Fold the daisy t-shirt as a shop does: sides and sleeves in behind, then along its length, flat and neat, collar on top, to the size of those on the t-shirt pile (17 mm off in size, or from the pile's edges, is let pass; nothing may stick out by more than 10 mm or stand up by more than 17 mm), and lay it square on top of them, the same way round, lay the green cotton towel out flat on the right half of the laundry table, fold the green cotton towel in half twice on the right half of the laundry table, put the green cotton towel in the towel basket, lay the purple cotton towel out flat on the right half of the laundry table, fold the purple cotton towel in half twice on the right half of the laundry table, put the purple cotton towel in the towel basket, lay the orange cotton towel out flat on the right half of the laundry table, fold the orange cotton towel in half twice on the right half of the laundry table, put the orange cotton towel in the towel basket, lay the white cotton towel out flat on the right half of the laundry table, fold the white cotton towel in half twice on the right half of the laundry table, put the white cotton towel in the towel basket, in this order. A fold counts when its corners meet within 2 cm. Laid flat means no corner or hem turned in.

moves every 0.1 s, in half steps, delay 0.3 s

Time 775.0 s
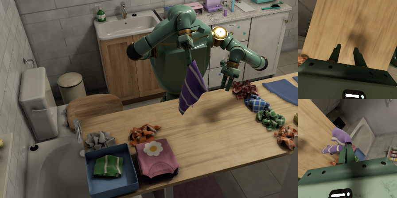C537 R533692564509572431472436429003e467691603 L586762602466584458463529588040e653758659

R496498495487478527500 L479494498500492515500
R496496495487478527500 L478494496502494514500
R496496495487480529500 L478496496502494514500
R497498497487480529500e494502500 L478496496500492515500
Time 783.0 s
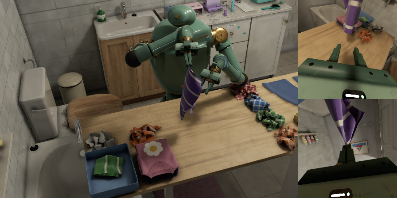C537 R532690558499527404600500499003e465700599 L554759595444547432423500563040e626787659

hold
hold
hold
hold
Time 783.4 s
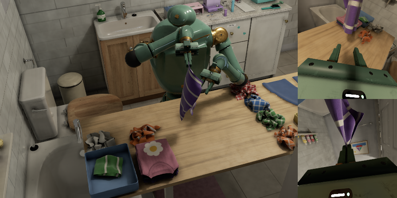C537 R532690558499527404600500499003e465700599 L554759595444547432423500563040e626787659

hold
hold
hold
hold
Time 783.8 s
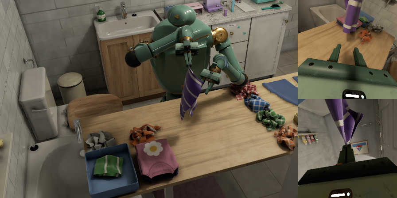C537 R532690558499527404600500499003e465700599 L554759595444547432423500563040e626787659

hold
hold
hold
hold
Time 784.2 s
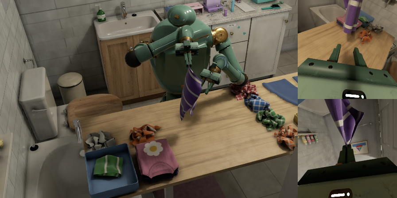C537 R532690558499527404600500499003e465700599 L554759595444547432423500563040e626787659

hold
hold
hold
hold
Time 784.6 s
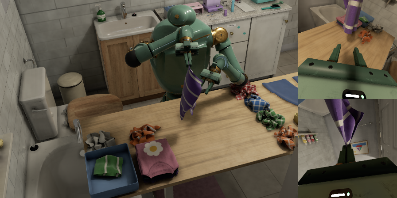C537 R532690558499527404600500499003e465700599 L554759595444547432423500563040e626787659

hold
hold
hold
hold
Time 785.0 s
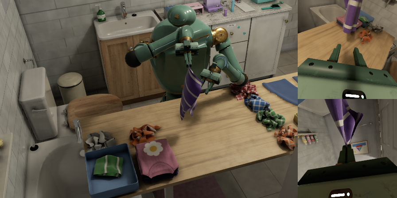C537 R532690558499527404600500499003e465700599 L554759595444547432423500563040e626787659

hold
hold
hold
hold
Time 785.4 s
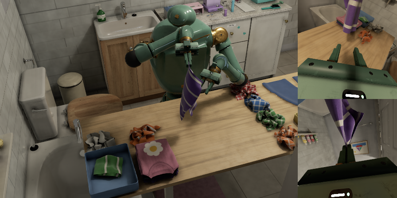C537 R532690558499527404600500499003e465700599 L554759595444547432423500563040e626787659

hold
hold
R500502506 L508488500502504499500
R501506512 L518476497502508499500
R504512515 L525464493504512501500e530464479
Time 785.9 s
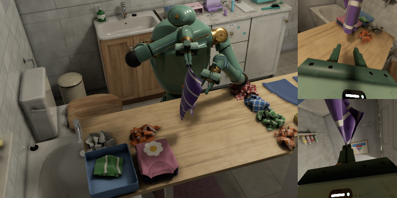C537 R532690558499527404600500499003e465700599 L554759595444547432423500563040e626787659

R507516519 L530456489506516500500e532454474
R506518521 L531452485508518498500e536446471
R504518522e498480509 L531450483508518498500e531444471
R504518522e497476511 L528450480508518500500
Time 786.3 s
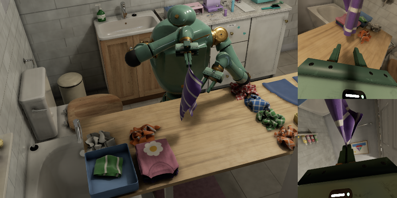C537 R532691560499527404600500499003e464699599 L557754594440548436426499567040e630782657

R506518521e503476512 L525448477508520500500
R505516519 L520446474508520498500
R503516520 L514448475508520498500
R502514520 L509450473510522497500
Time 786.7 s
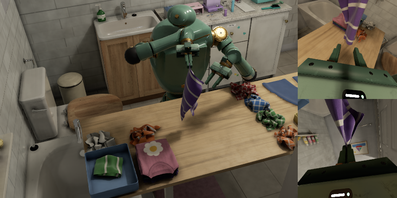C537 R533696564499527404600500499003e464695601 L564744591433552447436495576040e636770650

R501514518 L503452472509522495500
R503512518 L495452468509522493500
R502512516 L488454466508520492500
R502510514 L480456464509518493500
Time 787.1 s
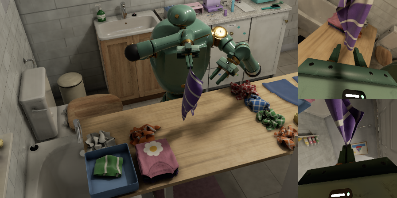C537 R534699568499527404600500499003e465692602 L567733585427556462449490585040e638757642

R501508512e503484510 L475460463509518493500
R503508510e503480512 L473464462509518493500
R503504510e503482512 L471468462507518494500
L475474472505512495500
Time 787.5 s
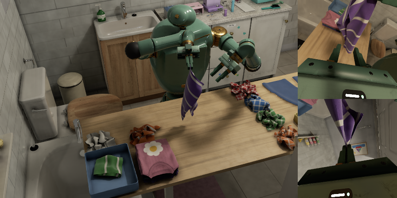C537 R535702571499527404600500499003e465690604 L565723577425562478462487592040e632741633

R499500504 L480484481503508495500
R501500502
hold
hold
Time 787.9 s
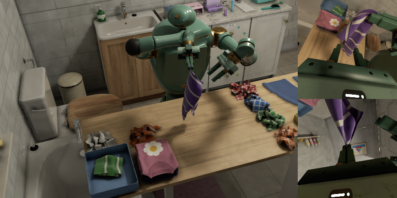C537 R535703572499527404600500499003e466686606 L559717570426566492474482595040e620726627

L500498500
hold
hold
hold
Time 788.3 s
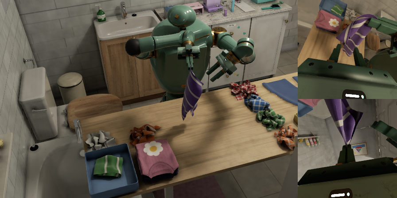C537 R535704573499527404600500499003e466687606 L558716569426567493475482595040e617723626

hold
hold
hold
hold
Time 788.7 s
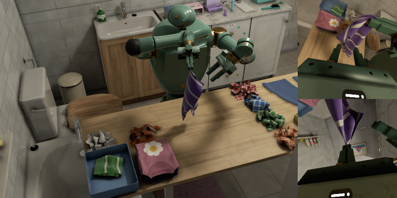C537 R535704572499527404600500499003e466687606 L558716568426567493475483595040e617723626

hold
hold
hold
hold
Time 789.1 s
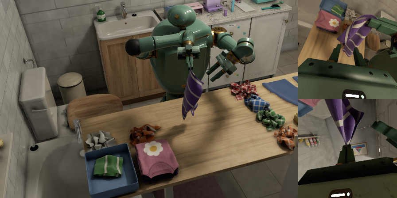C537 R535704572499527404600500499003e466687606 L558716568426567493475483595040e617723626

hold
hold
hold
hold
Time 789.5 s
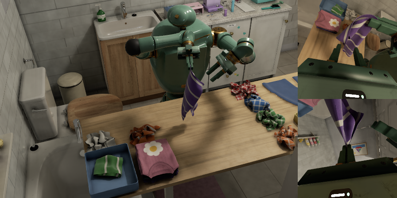C537 R535704572499527404600500499003e466687606 L558716568426567493475483595040e617723626

L496502499500500500496
L491506498
L486512494
L483516492
L481516491
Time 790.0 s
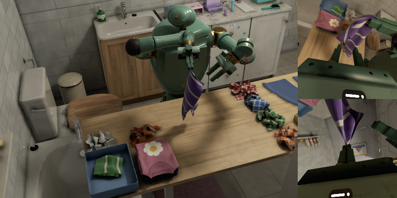C537 R535704573499527404600500499003e466687606 L557716568426567493475482595036e617723626

L483516490
L481518491500500500503
L481518491
L479518493500500500496
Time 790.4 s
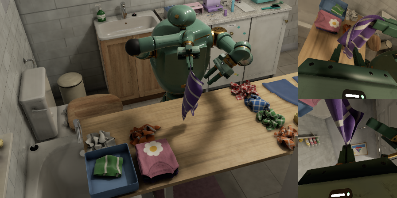C537 R535704572499527404600500499003e466687606 L554720566426567493475482595036e615725625

L480520495
L479518498
L479516500
L484512500
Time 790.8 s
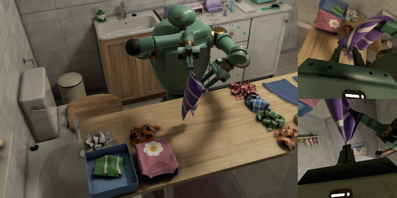C537 R535704572499527404600500499003e466687606 L550724564426567494475482595035e611727624

L490510503
L495504504500500500497
L499500502
hold
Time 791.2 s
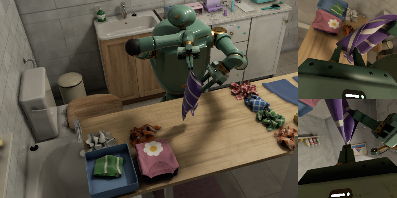C537 R535704572499527404600500499003e466687606 L546727564426567493475482595035e609729624

hold
hold
hold
L500498500500500500505
hold
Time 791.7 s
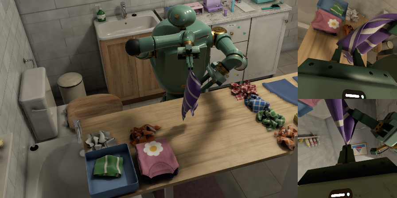C537 R535704572499527404600500499003e466687606 L545728564426567493475482595032e609730624

L499500502500500500497
L499500502
hold
hold
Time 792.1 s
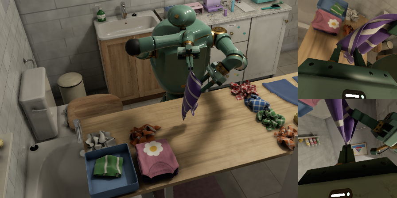C537 R535704572499527404600500499003e466687606 L546728564426567494475482595037e609730624

hold
hold
hold
hold
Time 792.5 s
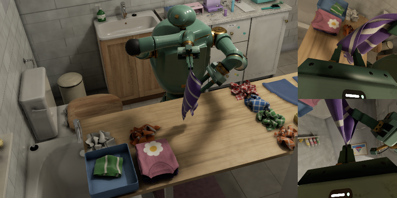C537 R535704572499527404600500499003e466687606 L545728564426567494475482595034e609730624

L503494503500500500494
L504490505
L504492505500500500494
L501496502
L500498500500500500494
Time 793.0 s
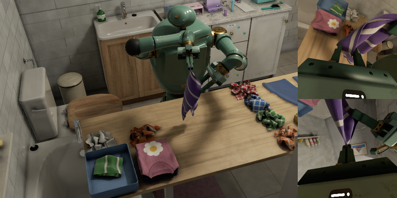C537 R535704572499527404600500499003e466687606 L546727564426567494475482595028e609730624

hold
L499500502498500501494
hold
L501500502500500500497
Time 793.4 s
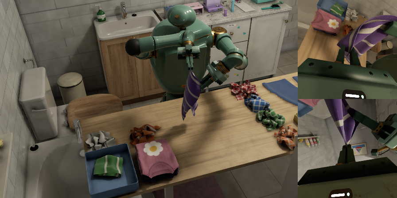C537 R535704572499527404600500499003e466687606 L546726564426567494475482595016e609729624

hold
L500498500500500500497
hold
hold
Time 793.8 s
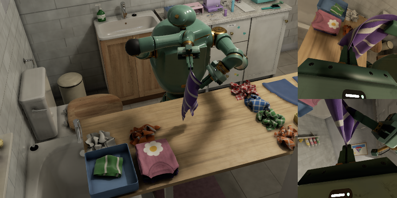C537 R535704572499527404600500499003e466687606 L546727565426567493475482595004e610730624

hold
hold
L499498502500500500504
L499498504
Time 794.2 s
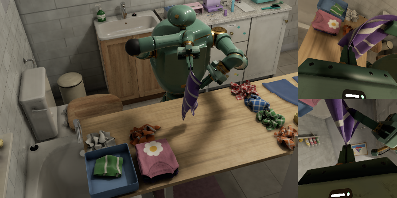C537 R535704572499527404600500499003e466687606 L546727564426567493475482595002e610730624

hold
hold
hold
hold
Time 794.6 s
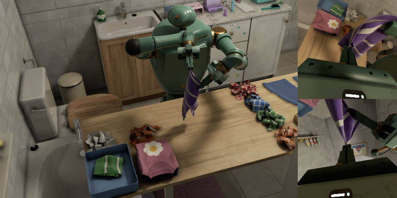C537 R535704572499527404600500499003e466687606 L546726565426567493475482595002e610730624

hold
hold
hold
hold
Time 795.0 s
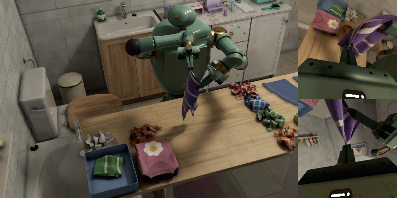C537 R535704572499527404600500499003e466687606 L546726565426567493475482595002e610730624

hold
R503486503 L505484503
R508472506 L511470503
R515456508 L516456506
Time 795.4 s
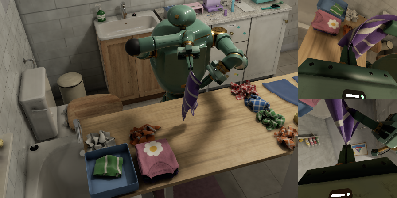C537 R535704572499527404600500499003e466687606 L546726565426567493475482595002e610730624

R518446505 L519446507
R518442505 L521442507
R519442507 L520444505
R519442507 L518446505
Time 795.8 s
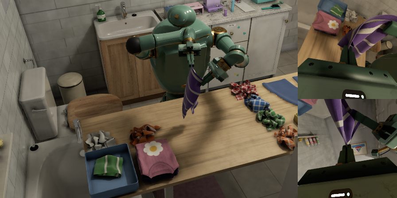C537 R537698573499527404600500499003e467684607 L548721565426567493475482595002e610726624

R521446509 L517448508
R517458508 L514458506
R510472506 L511470503
R503484503 L505484503
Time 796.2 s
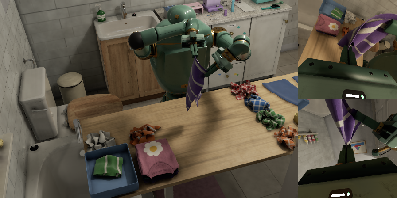C537 R541686574499528404600500499003e471679610 L552709566426567493475482595002e610716625

hold
hold
hold
hold
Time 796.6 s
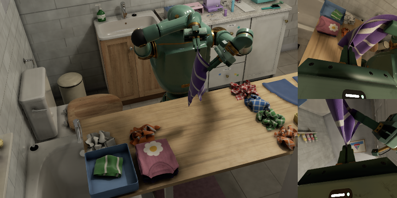C537 R544680575499528404600500499003e474677612 L555703567426567493475482595002e609710626

hold
hold
hold
hold
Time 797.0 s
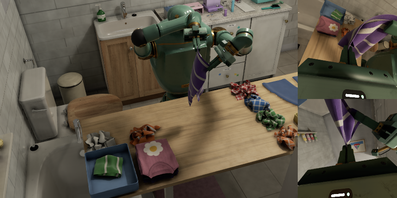C537 R544680575499527404600500499003e474677612 L555703567426567493475482595002e610710626

R490500503503500495537 L504494501493502496500
R479500506506500486500 L511490501485506492500
R467498509511500478500 L520484505477510486500
R463500508513500473500e458510497 L527482509472510481500
